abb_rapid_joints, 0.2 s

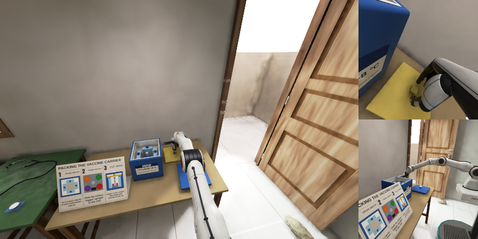R joints 8 73 43 -2 32 -17, 923 -94 57, 0 0 -100, 100 -7 0, 25, tips 21 34 177, 22 99 178, 9 61 105, -14 57 94, -30 56 84. Torso joints 525. Base. Camera 30 129 900, 84 -26 -47, -30 -96 0
MoveAbsJ [8.4,72.5,43.4,-1.8,31.8,-17.1], vmax, fine, tool0;
g_MoveTo 25.1;
Set_thumb [21.0,33.9,176.7];
Set_index [21.6,99.4,178.2];
Set_middle [8.9,61.2,105.0];
Set_ring [-14.0,57.2,93.8];
Set_little [-30.1,55.7,84.4];
Set_torso [524.6];
Set_base [0.0,0.0,0.0];

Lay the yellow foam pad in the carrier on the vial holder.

MoveAbsJ [8.4,74.9,41.0,-1.8,31.6,-17.1], vmax, fine, tool0;
g_MoveTo 18.0;
Set_thumb [21.0,39.0,176.7];
Set_index [21.6,94.2,178.2];
Set_middle [8.8,61.4,105.3];
Set_ring [-14.1,57.2,94.0];
Set_little [-30.3,56.1,83.7];
Set_base [0.0,-0.1,0.0];
